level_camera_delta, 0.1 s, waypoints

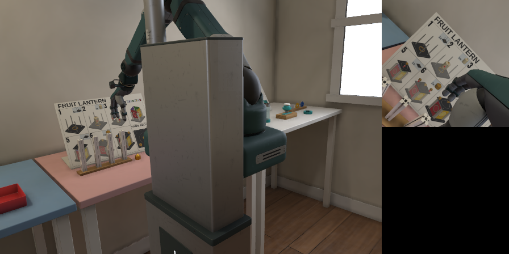R -314 232 1191, 0 100 0, -65 0 76, 64, tips 15 7 124, 21 87 126, 4 86 125. Base. Camera 437, -1 24 97, 100 4 0

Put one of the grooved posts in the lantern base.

R500510500500500500494t500507500i500494500m500494500 B499500500
